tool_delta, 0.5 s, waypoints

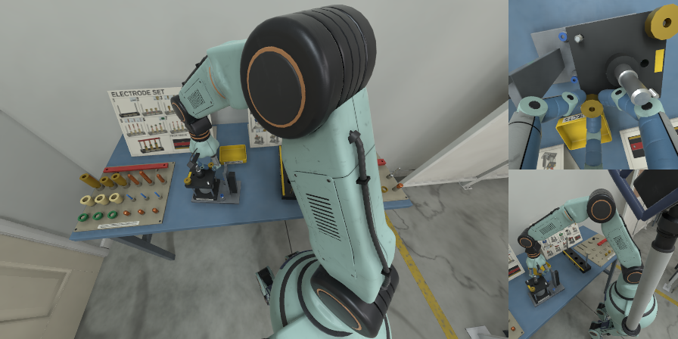R -165 513 388, 0 100 -1, -74 0 67, 19, tips 0 -18 146, 14 7 146, -16 10 146. Base. Head -24 54. Camera 1520, 0 81 58, 100 0 0

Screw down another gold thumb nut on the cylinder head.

R499501499499500585485t500516492i481490488m519488488 B500500500
